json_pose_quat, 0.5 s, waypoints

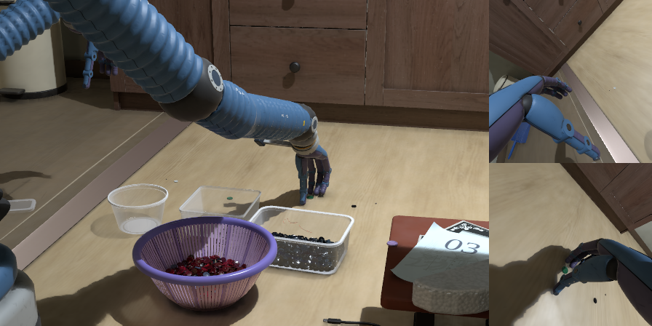R 968 -514 16, -3 0 -100, 98 -17 -3, 53, tips 15 13 144, 23 82 142, 6 80 142, -10 81 137. L 874 -30 313, -1 0 -100, -100 0 1, 116, tips 15 27 139, 23 -111 142, 6 -111 142, -11 -112 137. Camera -837 -897 781, 90 27 -35, 28 -96 -2
{"right": {"position": [0.968, -0.514, 0.016], "rotation": [0.010, -0.766, -0.643, 0.009], "gripper": 0.053, "thumb": [0.015, 0.013, 0.144], "index": [0.023, 0.082, 0.142], "middle": [0.006, 0.080, 0.142], "ring": [-0.010, 0.081, 0.137]}, "left": {"position": [0.874, -0.030, 0.313], "rotation": [0.001, 0.707, -0.708, -0.002], "gripper": 0.116, "thumb": [0.015, 0.027, 0.139], "index": [0.023, -0.111, 0.142], "middle": [0.006, -0.111, 0.142], "ring": [-0.011, -0.112, 0.137]}}

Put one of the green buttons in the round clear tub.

{"right": {"position": [0.930, -0.507, 0.015], "rotation": [0.014, -0.765, -0.643, 0.009], "gripper": 0.049, "index": [0.023, 0.075, 0.141], "ring": [-0.010, 0.080, 0.137]}, "left": {"position": [0.874, -0.030, 0.314], "rotation": [0.000, 0.707, -0.707, -0.002]}}
